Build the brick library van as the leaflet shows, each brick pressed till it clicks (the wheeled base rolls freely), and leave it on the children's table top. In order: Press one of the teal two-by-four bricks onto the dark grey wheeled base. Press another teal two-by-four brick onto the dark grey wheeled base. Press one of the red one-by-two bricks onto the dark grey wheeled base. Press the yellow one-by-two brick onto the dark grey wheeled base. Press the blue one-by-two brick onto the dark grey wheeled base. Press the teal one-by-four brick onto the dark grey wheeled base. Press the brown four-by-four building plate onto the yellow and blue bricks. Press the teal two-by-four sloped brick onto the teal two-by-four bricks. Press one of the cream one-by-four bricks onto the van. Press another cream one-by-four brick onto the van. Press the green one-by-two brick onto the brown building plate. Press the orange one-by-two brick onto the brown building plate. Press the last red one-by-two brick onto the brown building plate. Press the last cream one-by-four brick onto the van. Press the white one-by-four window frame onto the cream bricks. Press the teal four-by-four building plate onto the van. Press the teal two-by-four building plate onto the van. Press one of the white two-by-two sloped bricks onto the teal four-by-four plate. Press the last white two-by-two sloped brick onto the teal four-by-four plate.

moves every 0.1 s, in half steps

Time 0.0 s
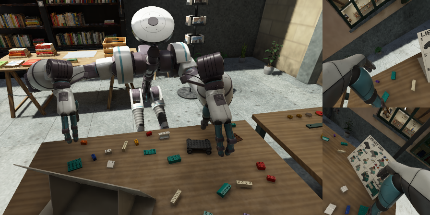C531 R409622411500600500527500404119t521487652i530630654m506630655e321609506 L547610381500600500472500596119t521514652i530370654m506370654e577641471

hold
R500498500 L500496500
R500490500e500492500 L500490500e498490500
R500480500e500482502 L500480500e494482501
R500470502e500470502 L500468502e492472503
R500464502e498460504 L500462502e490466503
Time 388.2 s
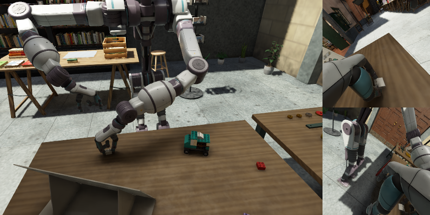C531 R397645489500600499596500529059t521504653i521612654m509555592e309527544 L431675433500600500593500536012t521466653i524421654m509446581e549591498

L504442496t505474492i505525491m500499498e519468486
L510424497502498500500i504525491m500498498e530460483
L518410498502496500500e539456486
L530408501502494500500e549458490
L550410501500488500500e564458498
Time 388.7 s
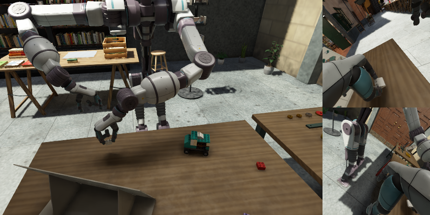C531 R397645489500600499596500529059t521504653i521612654m509555592e309527544 L435655432500600500592500538013t523466653i523421654m509444578e557582495

L576422503500482500500e583464510
L604440504502478500500t503473491i504526491e602474526
L626456506502472500500e613482541
L640476509502470500500e615490555
L643492513502468500500e612496567
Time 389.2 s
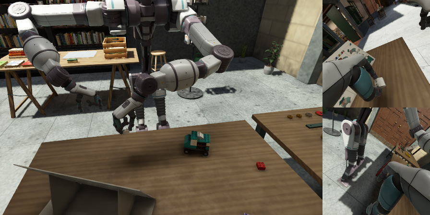C531 R397645489500600499596500529059t521504653i521612654m509555592e309527544 L461641434499600499582501557013t523466653i523420655m509444578e583576503

L641500513502468500500e606498570
L638498509502466498500e596496571
L638498505500466498500e588494572
L640498503500468498500e583490576
L644502505502468500500e581488578
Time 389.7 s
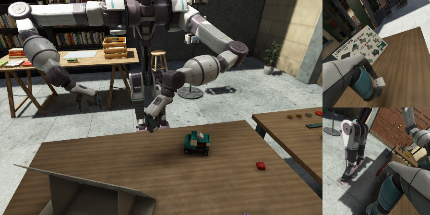C531 R397645489500600499596500529059t521504653i521612654m509555592e309527544 L496640436500600500563501578013t523466653i523420655m509444578e607575522

L644498503502468500500e575486577
L644498503500468498500e569484579
L640498505500468498500e561482578
L640502507500466498500e557482576
L642504507500466500500e551482575
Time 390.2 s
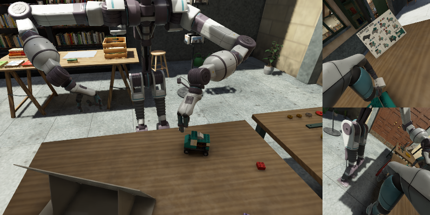C531 R397645489500600499596500529059t521504653i521612654m509555592e309527544 L529640437499600500541500591013t523466653i523420655m509444578e624571541

L640506507500468500500e546482573
L634502502500470498500e538478566
L606508502500476498500
L568516502500484500500
L532526503
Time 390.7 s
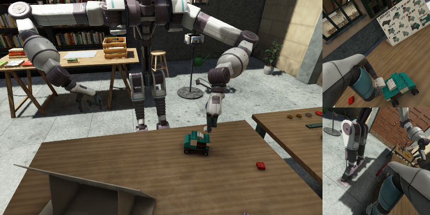C531 R397645490500600499596500529059t521504653i521612654m509555592e309527544 L562642438499600500516500599013t523466653i523420655m509444578e633567556

L510530501500498498500
L502524500
hold
hold
hold
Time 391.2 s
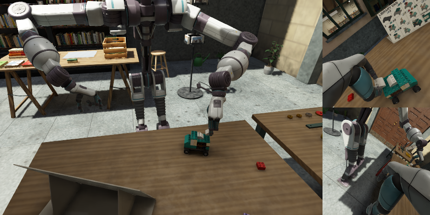C531 R397645489500600499596500529059t521504653i521612654m509555592e309527544 L563646438500600500515500599013t523466653i523420655m509444578e632569557

hold
hold
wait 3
Lt502473492
hold
hold
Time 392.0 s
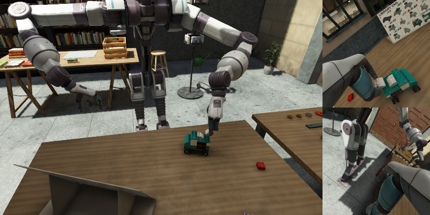C531 R397645489500600499596500529059t521504653i521612654m509555592e309527544 L563646438500600500515500599013t522466653i523420655m509444578e632569557

L496500500
L494502499500502500500
L494508499t502474492i504525491
L496518498t502475492
L498526498i504524491
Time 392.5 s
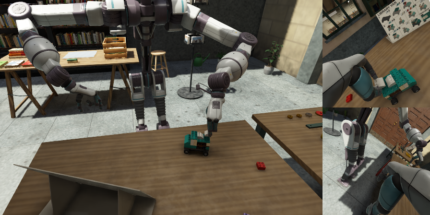C531 R397645489500600499596500529059t521504653i521612654m509555592e309527544 L562649438500600500516500599013t522466653i523420655m509444578e632570556

L498528498t503475492
L500518498
L498510500t503473491i504527490
Lt503471490i505528490
Li505529489
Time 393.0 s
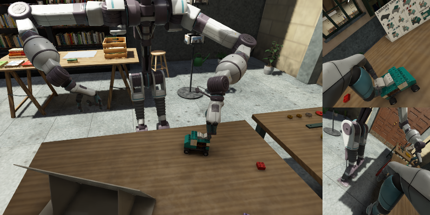C531 R397645489500600499596500529059t521504653i521612654m509555592e309527544 L561652438500600500516500599013t522465653i523420654m509444578e631572556

L498500500
L498502500
hold
hold
Li505528490
hold
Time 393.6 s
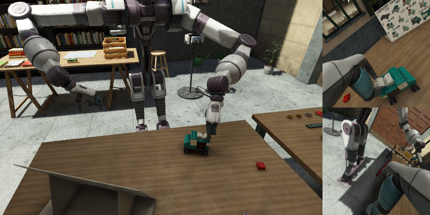C531 R397645489500600499596500529059t521504653i521612654m509555592e309527544 L561652438500600500516500599013t522465653i523420654m509444578e631572556

L500502500
L500504500t503473491
L500506502
L499504506
L501504508i504527490
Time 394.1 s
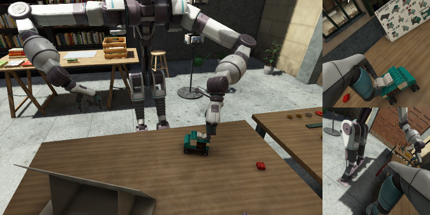C531 R397645489500600499596500529059t521504653i521612654m509555592e309527544 L561653438500600500516500599013t521465653i524420655m509444578e630573556

L501504508
L502506504
L500506498
hold
L498504498
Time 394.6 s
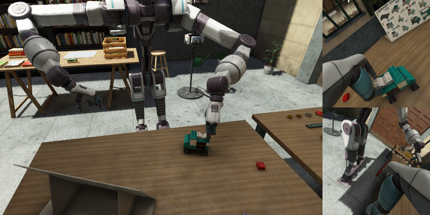C531 R397645490500600499596500529059t521504653i521612654m509555592e309527544 L561653439500600500516500599013t522465653i523420655m509444578e631573556

L500506498
L500510498
L500512498
L500514498
L500516498t504471491i505528490e500500496
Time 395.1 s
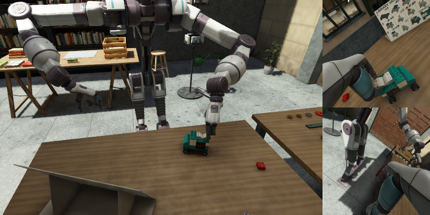C531 R397645490500600499596500529059t521504653i521612654m509555592e309527544 L561654439500600500516500599013t522466653i523420654m509444578e630573556

L500520500
Lt504470490i505529489
Lt502470490
hold
Li505530488
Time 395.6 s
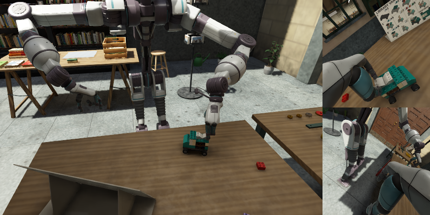C531 R396645490500600499596500529059t521504653i521612654m509555592e309527544 L560654439500600499516501599013t522466653i524421654m509444578e631573556

hold
Lt503469489
Li505531488
hold
hold
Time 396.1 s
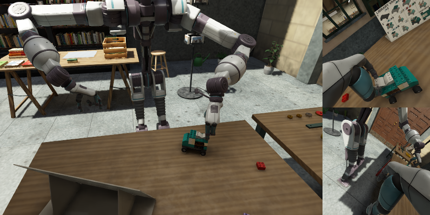C531 R396645490500600499596500529059t521504653i521612654m509555592e309527544 L560654438499600499516501599013t522465653i528421655m509444578e631573556

hold
hold
L504500500
L504492502t503471490i499530488
L504488502
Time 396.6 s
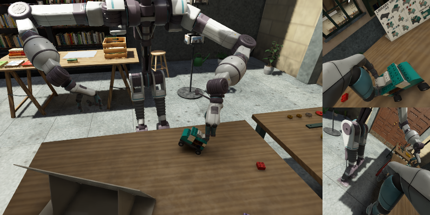C531 R397645489500600499596500529059t521504653i521612654m509555592e309527544 L561655438499600499516501599012t521465652i527420655m509444578e631573556

L502488502t503478494i501523492
Lt502492498i504509498
Lt502500500i504500500
Lt501500500i502499500
Li501499500
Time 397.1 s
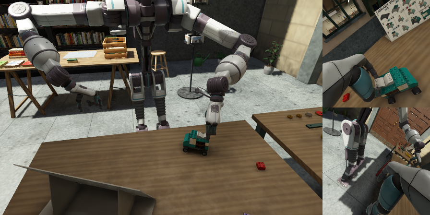C531 R397645489500600499596500529059t521504653i521612654m509555592e309527544 L561653438500600500516500599016t521467653i527418655m509444578e631572556

L500500500t500500499i501500500
Lt500502500i501498500
Lt500503500i502497500
hold
Li499499500m500501504
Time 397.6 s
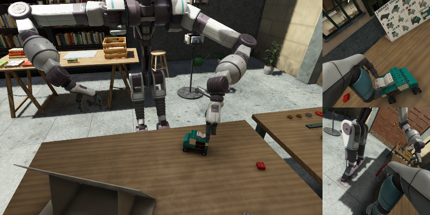C531 R397645489500600499596500529059t521504653i521612654m509555592e309527544 L561653438500600500516500599019t521470653i529416655m509444578e631572556

Li496499500m500502508
L496498502i496499500m500502509
L494496501t500499501i495501500m499501511
Lt500496501i497505500
Li499505500
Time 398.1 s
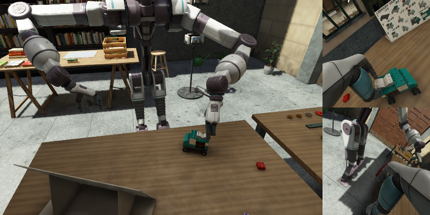C531 R397645489500600499596500529059t521504653i521612654m509555592e309527544 L561652439500600500516500599018t521469653i523416655m508446592e631572556

L500500502t500494500i500506500m500499501
Lt501494498i501506498
Lt502482495i503518495m500500497
L500502500t503472490i505528489m500501496
L498504500t503469490i505530489
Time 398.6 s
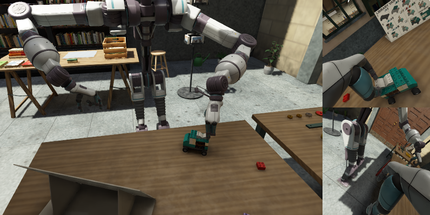C531 R397645489500600499596500529059t521504653i521612654m509555592e309527544 L561653439500600500516500599012t521465653i524420655m508446590e631572556

L498510500t503469489i505531488m500500496
L498514500t503468489m500500496
L500518502t504469489i505529488m500500496
Lt504470490i505528489m500500496
Lt504472491i505528490m500500496
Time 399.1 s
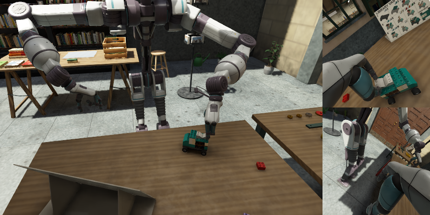C531 R397645490500600499596500529059t521504653i521612654m509555592e309527544 L560653439500600499516500599011t521465653i523420654m508446584e631572556

hold
Li505527490m500500497
hold
L500506500500500500500t503473491m500499498
Lt503474492i503526491m500498498
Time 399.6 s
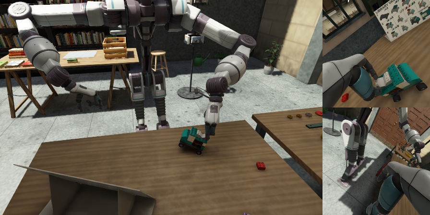C531 R397645489500600499596500529059t521504653i521612654m509555592e309527544 L560654439500600500516500599012t522465653i525420655m508446580e631573556

hold
hold
L502504500t502479494i502521493
L502500500t501492498i501508498
L502498500t500501500i501500500
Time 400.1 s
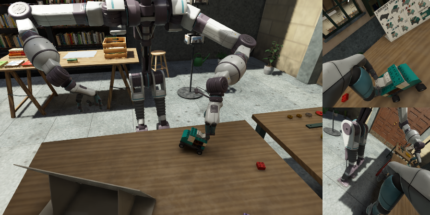C531 R397645489500600499596500529059t521504653i521612654m509555592e309527544 L560654439500600500516500599013t521465653i525420655m508444579e631573556

L500500500i500499500
hold
L500500500t500501500i500499500
L502480502t500502500i500498500
L501456506t500506500i499494500m500501504
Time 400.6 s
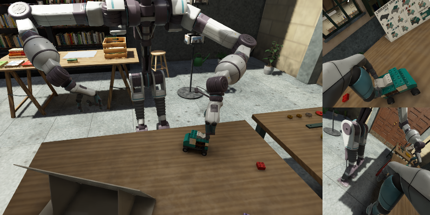C531 R397645489500600499596500529059t521504653i521612654m509555592e309527544 L560652439500600500516500599017t521468653i525417655m508444579e631572556

L496424522t500507500i498492500m500500507
L490406545t500501500i498498500m500500507e528454527
L479412576t500501500i498498500m500500508e532454543
L473434598t500504500i499496500m500501506e529464555
L474462590t500508500i499492499m500500503e522480548
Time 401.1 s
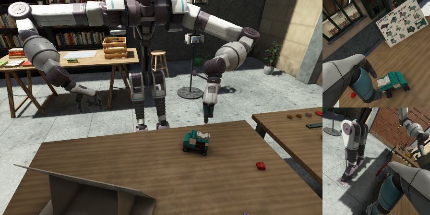C531 R397645489500600499596500529059t521504653i521612654m509555592e309527544 L557633452500600499516501599025t521473653i522410655m508445589e637563565

L482474561t500511500i499490499m500500503
L491490529t500511500i499489500
hold
Lm500500501
L500502500
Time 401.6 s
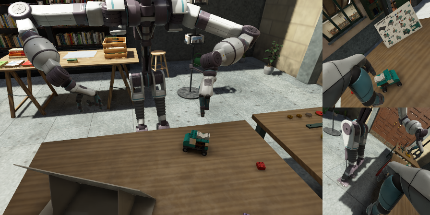C531 R397645489500600499596500529059t521504653i521612654m509555592e309527544 L555629460500600500516500599045t521487653i521397655m508445592e639561569

hold
hold
hold
hold
hold
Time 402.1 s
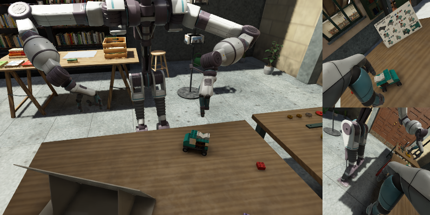C531 R397645489500600499596500529059t521504653i521612654m509555592e309527544 L555629461500600500516500599046t521487653i521397655m508445593e639561569

L500500500
hold
hold
hold
hold
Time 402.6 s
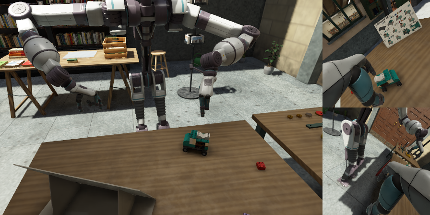C531 R397645489500600499596500529059t521504653i521612654m509555592e309527544 L555629461500600500516500599046t521487653i521397655m508445593e639561569

done
